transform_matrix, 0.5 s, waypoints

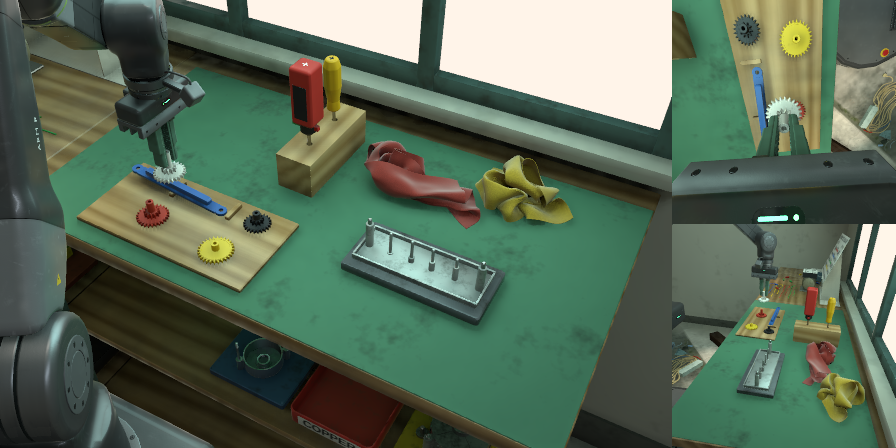R 517 206 144, 0 1 -100, -100 5 0, 12. Base. Camera -141 -452 826, 64 35 -68, 47 -88 -1
matrix: -0.049 -0.999 0.000 0.517 -0.999 0.049 0.007 0.206 -0.007 0.000 -1.000 0.144; gripper: 0.012
base: 0.000 0.000 0.000

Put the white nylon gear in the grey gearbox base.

matrix: -0.049 -0.999 0.001 0.558 -0.999 0.049 0.003 0.024 -0.003 -0.001 -1.000 0.168; gripper: 0.000
